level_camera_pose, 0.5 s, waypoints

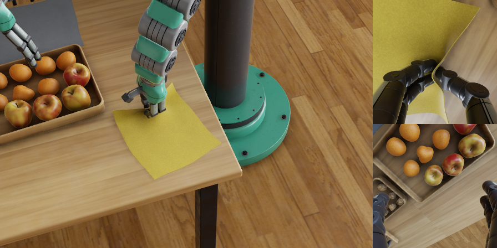R -440 1026 1031, 0 100 0, 96 0 -28, 126, tips 0 -75 146, 12 74 147, -12 74 147. L -119 1236 1034, -12 98 17, -56 -21 81, 0, tips 0 7 146, 12 -5 148, -12 -5 148. Camera 1259, -1 78 62, 100 2 0
R390756508500600500596500472126t500500500i500500500m500500500 L470809509488598517444479581000t500500500i500500500m500500500

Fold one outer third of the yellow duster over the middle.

L470809508485597520445475580000t500491496i500507497m500507497
